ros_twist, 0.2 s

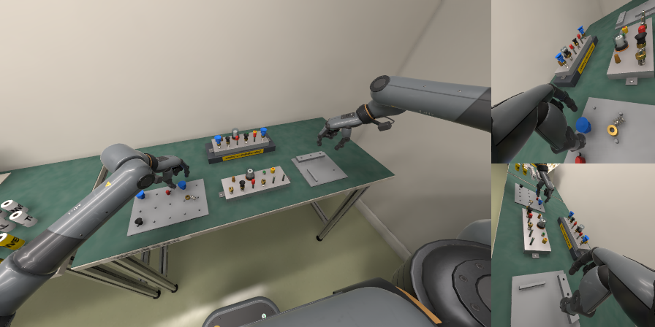R 542 -452 141, 2 3 -100, 66 75 4, 29, tips 17 15 123, 26 77 125, 6 44 75, -13 40 67. L 573 131 57, 2 -3 -100, -80 60 -4, 28, tips 17 -16 123, 26 -77 125, 6 -44 75, -13 -40 66. Base. Head -14 45. Camera 129 -20 536, 69 -17 -71, -24 -97 0

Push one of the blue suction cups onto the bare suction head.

right_twist: {linear: {x: 0.000, y: 0.000, z: 0.000}, angular: {x: 0.00, y: 0.00, z: 0.00}}
right_gripper: {position: 0.029}
right_thumb: {thumb_x: 0.000, thumb_y: 0.000, thumb_z: 0.000}
right_index: {index_x: 0.000, index_y: 0.000, index_z: 0.000}
right_middle: {middle_x: 0.000, middle_y: 0.000, middle_z: 0.000}
right_ring: {ring_x: 0.000, ring_y: 0.000, ring_z: 0.000}
left_twist: {linear: {x: -0.005, y: -0.001, z: -0.022}, angular: {x: 0.00, y: 0.00, z: 0.00}}
left_gripper: {position: 0.024}
left_thumb: {thumb_x: -0.001, thumb_y: -0.019, thumb_z: 0.000}
left_index: {index_x: -0.001, index_y: 0.019, index_z: -0.001}
left_middle: {middle_x: 0.000, middle_y: 0.000, middle_z: 0.000}
left_ring: {ring_x: 0.000, ring_y: 0.000, ring_z: 0.000}
cmd_vel: {linear: {x: 0.000, y: 0.000}, angular: {z: 0.00}}
head: {pan: 0.00, tilt: 0.00}
